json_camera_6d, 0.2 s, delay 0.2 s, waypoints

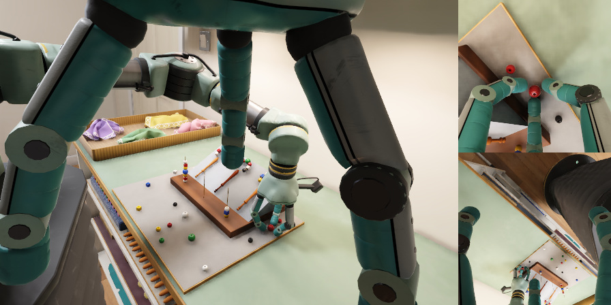R -9 33 141, -7 91 41, -79 -30 54, 142, tips 0 -82 147, 71 41 147, -71 41 147. L 104 179 658, -8 90 43, 57 40 -72, 23, tips 0 19 147, 17 -9 146, -17 -10 147. Base. Camera 448, 7 -91 -41
{"right": {"position": [-0.009, 0.033, 0.141], "rotation": [-0.615, 0.283, -0.736, -0.785, -0.303, 0.540], "gripper": 0.142, "thumb": [0.000, -0.082, 0.147], "index": [0.071, 0.041, 0.147], "middle": [-0.071, 0.041, 0.147]}, "left": {"position": [0.104, 0.179, 0.658], "rotation": [0.818, -0.192, 0.543, 0.570, 0.398, -0.719], "gripper": 0.023, "thumb": [0.000, 0.019, 0.147], "index": [0.017, -0.009, 0.146], "middle": [-0.017, -0.010, 0.147]}, "base": [0.000, 0.000, 0.000]}

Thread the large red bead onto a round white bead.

{"right": {"position": [-0.009, 0.033, 0.141], "rotation": [-0.624, 0.281, -0.729, -0.778, -0.306, 0.548], "gripper": 0.142, "thumb": [0.000, -0.082, 0.147], "index": [0.071, 0.041, 0.147], "middle": [-0.071, 0.041, 0.147]}, "left": {"position": [0.104, 0.179, 0.658], "rotation": [0.812, -0.195, 0.551, 0.578, 0.400, -0.711], "gripper": 0.012, "thumb": [0.000, 0.014, 0.146], "index": [0.013, -0.007, 0.146], "middle": [-0.011, -0.007, 0.147]}, "base": [0.000, 0.000, 0.000]}
